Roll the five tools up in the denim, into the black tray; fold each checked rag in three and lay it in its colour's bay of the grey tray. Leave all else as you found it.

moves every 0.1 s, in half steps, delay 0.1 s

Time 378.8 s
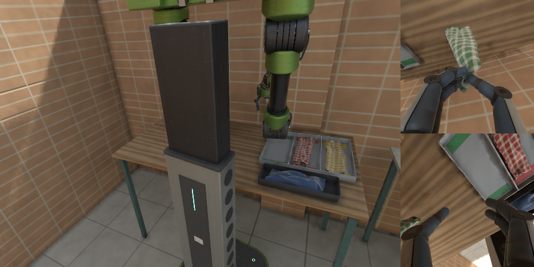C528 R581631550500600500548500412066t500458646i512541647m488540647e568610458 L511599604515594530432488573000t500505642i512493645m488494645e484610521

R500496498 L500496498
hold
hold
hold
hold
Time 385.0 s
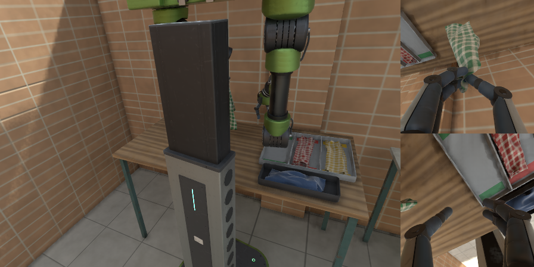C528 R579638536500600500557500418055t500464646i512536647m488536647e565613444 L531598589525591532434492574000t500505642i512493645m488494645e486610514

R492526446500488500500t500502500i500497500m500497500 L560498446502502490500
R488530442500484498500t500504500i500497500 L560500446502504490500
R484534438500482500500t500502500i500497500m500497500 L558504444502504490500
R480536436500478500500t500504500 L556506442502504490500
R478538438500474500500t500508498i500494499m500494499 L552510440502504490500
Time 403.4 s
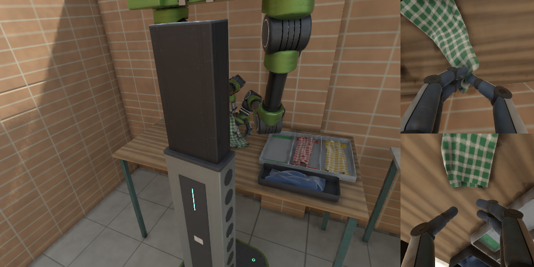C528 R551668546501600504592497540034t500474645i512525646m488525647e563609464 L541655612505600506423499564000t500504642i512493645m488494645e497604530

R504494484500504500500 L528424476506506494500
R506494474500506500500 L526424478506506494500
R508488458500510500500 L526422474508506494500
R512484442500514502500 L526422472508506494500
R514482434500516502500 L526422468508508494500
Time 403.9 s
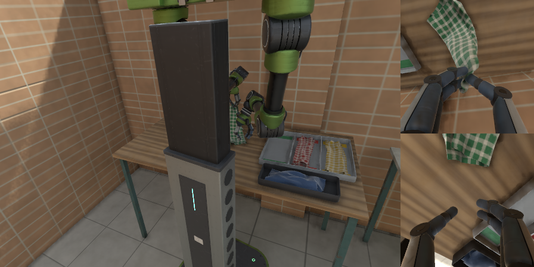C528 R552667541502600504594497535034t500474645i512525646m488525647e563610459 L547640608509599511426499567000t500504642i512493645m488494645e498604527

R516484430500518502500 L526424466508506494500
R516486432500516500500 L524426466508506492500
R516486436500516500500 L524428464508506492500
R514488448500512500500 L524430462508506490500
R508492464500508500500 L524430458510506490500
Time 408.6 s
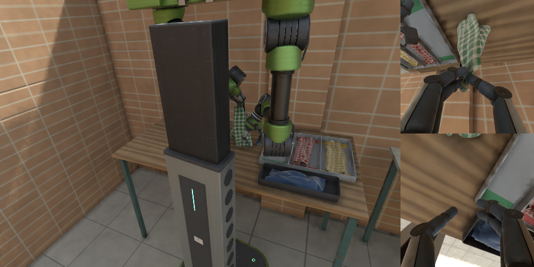C528 R560662514501600504599498512034t500474645i512525646m488525647e561613430 L548619557538585535432500574000t500504642i512493645m488494645e468613497

R496500502 L496516518496498504500
R496500504500498500500 L494524526494498506500
R494500506 L494532534492498508500
R494500508500496500500t500501500i500499500m500499500 L494538540490498510500
R494500508i500499500 L492544544490496512500
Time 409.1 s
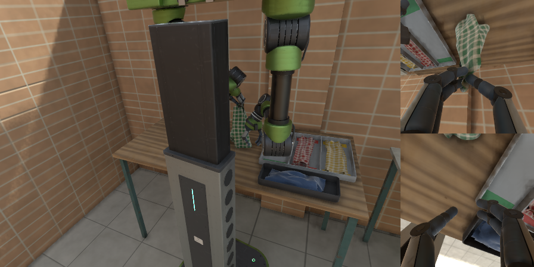C528 R560662515501600504599498513034t500474645i512525646m488525647e561613430 L547623560535588533432500573000t500504642i512493645m488494645e469613498

R494500508500496500500i500499500 L492544546488496512500
R494500508500496500500i500501500 L492544546488496512500
R494500510i500500501 L494544546488496512500
R492502512500496498500i500500501 L494544546490496512500
R492502516500494498500i500499500 L494544548490496512500
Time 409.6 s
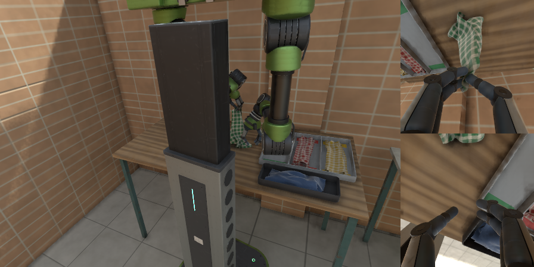C528 R559662517501600503599498515033t500475645i512525647m488524647e562613433 L546632570527593526430501571000t500504642i512493645m488494645e475613501

R490504522500492500500i500500499 L494544548490496512500
R488506528500490500500i500499499 L494544550490496512500
R484510534500488500500 L494544550490496510500
R484512540500488500500 L492544550492496510500
R482514546500486500500 L494542550492496508500
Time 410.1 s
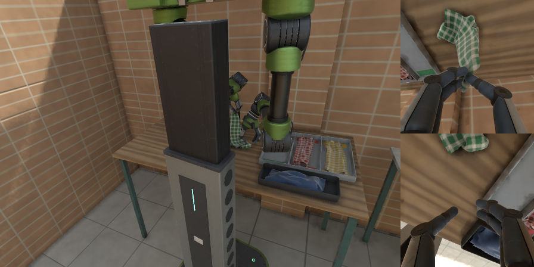C528 R557664522502600503598498521032t500475645i512524646m488524647e563613438 L545641579519596519428500569000t500504642i512493645m488494645e481612506

R482516548500486500500 L494540550492496508500
R482516548500486500500 L494538550492496508500
R484516546500486500500 L494538552492496506500
R486514542500486500500 L494538552494496506500
R486512540500488500500 L494538552494496506500
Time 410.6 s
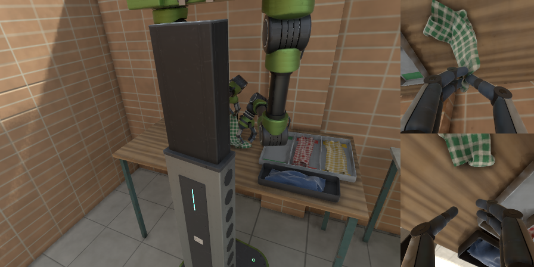C528 R553667531501600503595498530032t500475645i512524646m488524647e563612449 L543650590513598514426500567000t500504641i512493645m488494645e487611513

R486510538500488500500 L494538552494496506500
R486512538500488500500 L494538554492494506500
R486512538500488500500 L496538554492494506500
R486512540500488500500 L494538554492494508500
R488512538500490500500 L494538552494496508500
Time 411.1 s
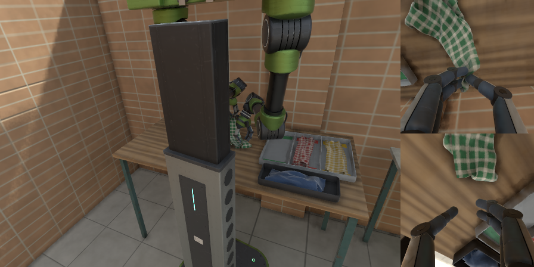C528 R551670539501600503592498538032t500475645i512524646m488524647e563610458 L542658601508599509424501565000t500504641i512493645m488494645e492608521

R488512538500490500500 L494538552494496508500
R488510534500490500500 L494534546494496506500
R490508528500490500500 L496528540496496504500
R492506522 L496520530496498504500
R494506516500494500500 L496514522498498502500
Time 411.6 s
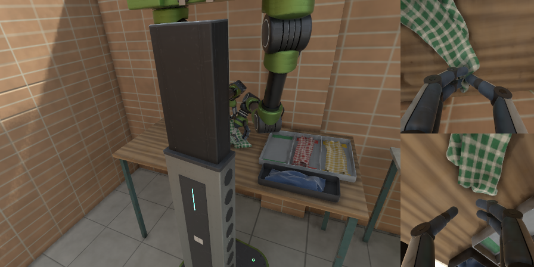C528 R548672547501600502589498545032t500475645i512524646m488524647e562608467 L541666611503600504422500563000t500504641i512493645m488494645e498603531

R496504508 L498508512
hold
hold
hold
hold
R498504502500498500500t500502500i500499500m500498500
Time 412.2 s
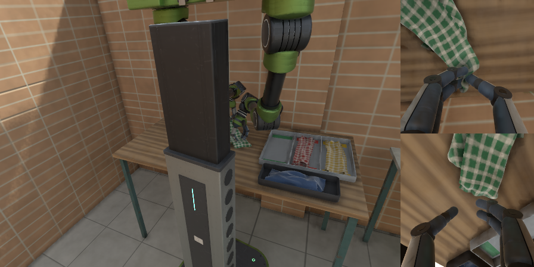C528 R548673549501600502588498547032t500475645i512524646m488524647e562606471 L541668614502600503421500562000t500504641i512493645m488494645e500601534

R496510508500496500500t500505499i500496499m500496499
R494520518500492500500t500501500i500499500m500499500
R492528524500490500500t500505499i500496499m500496499
R492534526500488500500t500501500i500500501m500499500
R492536526500488498500t500505499i500497499m500496499
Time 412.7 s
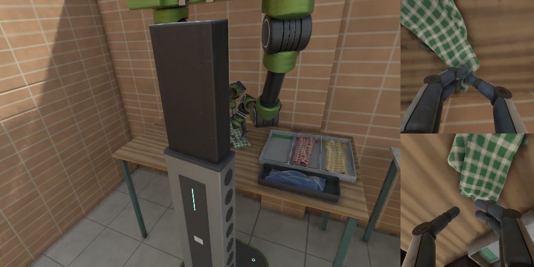C528 R547677553501600502586498551025t500478645i512521646m488521646e562605474 L541668614502600503421500562000t500504641i512493645m488494645e500601534

R494538520500490498500t500500501i500500501m500500501 L500498498
R494540516t500503499i500497499m500497499
R498538508500496500500t500498501i500500501m500501501
R498534504
R500528502i500501501
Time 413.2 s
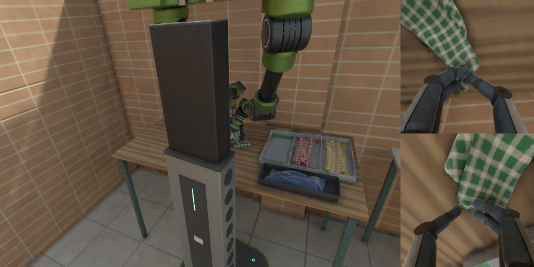C528 R546685557502600501583498555022t500480645i512520646m488519646e561600483 L541668614502600503421500562000t500504641i512493645m488494645e500601534

R500520500
R500512500
hold
hold
hold
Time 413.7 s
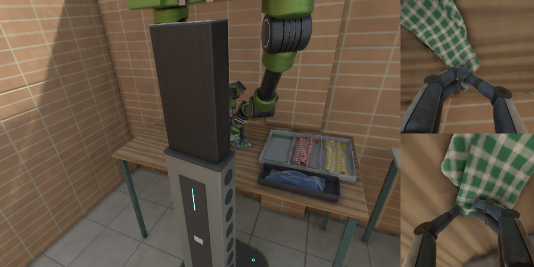C528 R546688557502600501583498555024t500479645i512520647m488520647e561599486 L541668614502600503421500562000t500504641i512493645m488494645e500601534

hold
R498502496t500502499i500498499m500498499
R498508494t500505499i500495499m500495499
R496512494t500502499i500498499m500498499
R498514494t500506498i500495499m500495499
Rt500498501i500501501m500501501
Rt500501500i500499500m500499500
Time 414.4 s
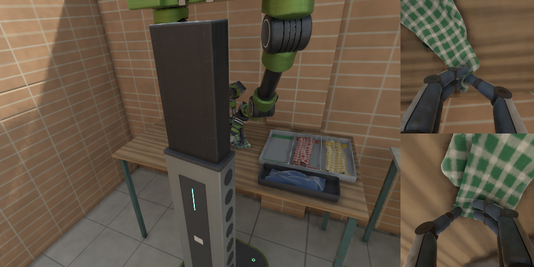C528 R545690557501600501583498555017t500483644i512517646m488517646e561598487 L541668614502600503421500562000t500504641i512493645m488494645e500601534

Rt500503499i500497499m500497499
Rt500505499i500495499m500495499
Rt500504499i500496499m500497499
Rt500502500
Rt500499501m500500501
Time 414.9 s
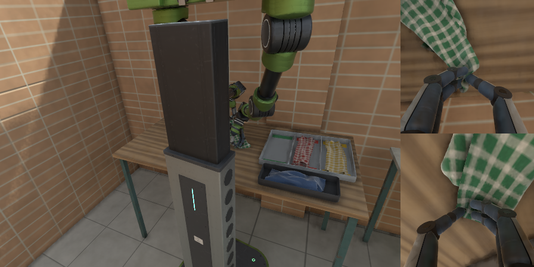C528 R545690557501600502583498555008t500488643i512513645m488513645e561598487 L541668614502600503421500562000t500504641i512493645m488494645e500601534

Rt500498502i500501501m500501501
Rt500500501i500500501m500500501
hold
Rt500503499i500496499m500496499
Rt500504499
Rt500508497i500493498m500492498
Rt500508497i500493498m500493498
Rt500510495i500491497m500491497
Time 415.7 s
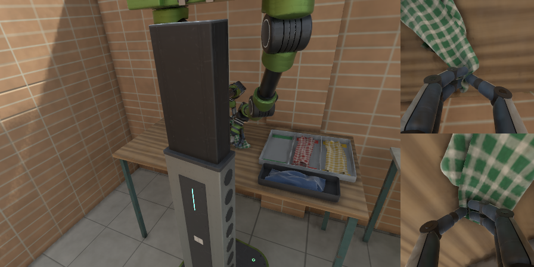C528 R545690557501600502583498555000t500493642i512509644m488509644e561598487 L541668614502600503421500562000t500504641i512493645m488494645e500601534

Rt500508497m500493498
Rt500510495i500491497m500492497
Rm500492497
Rt500514493i500488495m500489495
R500500496t500515492i500487494m500489495
Rm500489495
hold
Rm500489495
hold
hold
Rm500489495
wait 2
Ri500486494
hold
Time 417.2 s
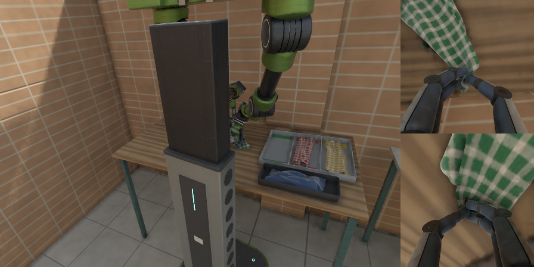C528 R545690557501600501583498555000t500496641i512506644m488504643e561598487 L541668614502600503421500562000t500504641i512493645m488494645e500601534

hold
Rt500515492
Rm500489495
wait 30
Ri500486494
hold
Rm500488494
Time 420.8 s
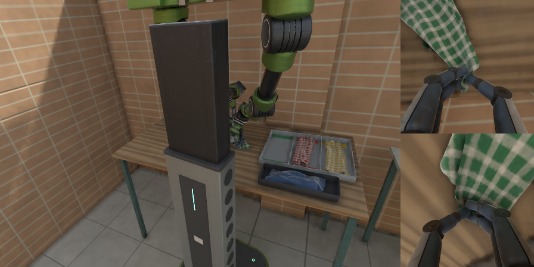C528 R545690557501600502583498555000t500497641i512504644m488504644e561598487 L541668614502600503421500562000t500504641i512493645m488494645e500601534

Rt500515492
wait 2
R500494496i500489495m500487494 L500498494
R502488494 L500496492
R502480492 L500496486
R502474488t500515491i500489494 L502494482
R502472482 L502494476
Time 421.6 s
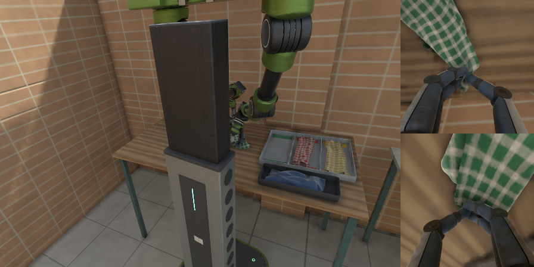C528 R545689556502600501583498555000t500497641i512502644m488504644e561599485 L541668614502600503421500562000t500504641i512493645m488494645e500602533

R504476474 L502496472
R504484468 L500498470
R504492464 L502500470
R504500464 L502502472
R504506466 L502504472
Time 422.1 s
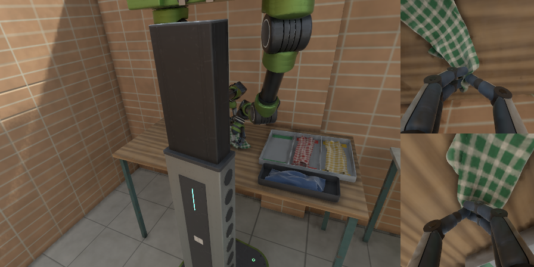C528 R546685552501600502583498555000t500497641i512502643m488504644e561603478 L541667609502600503421500562000t500504641i512493645m488494645e498603530

R504514468 L500506472
R504518472 L500506474
R502518476 L500506478
R502516482 L500506482
hold
